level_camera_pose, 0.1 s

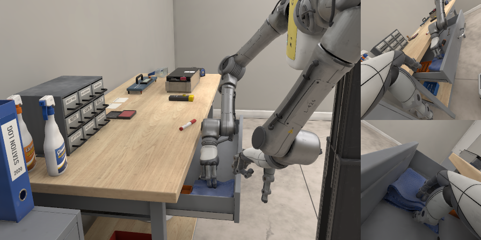R 112 665 1202, 5 97 -22, -24 -20 -95, 33, tips 15 26 134, 26 75 136, 7 75 135, -11 44 71. L 186 470 843, -13 97 23, 49 26 -83, 104, tips 9 10 133, 26 -112 135, 7 -113 135, -11 -44 71. Camera 688, -1 32 95, 100 3 0
R528666550505597478476480405033t500500500i500500500m500500500r500500500 L547618461487597523549526417104t500500500i500500500m500500500r500500500

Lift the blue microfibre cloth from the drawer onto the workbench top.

R528667550505597476476478406015t501509500i500491499m500488500 L547617461
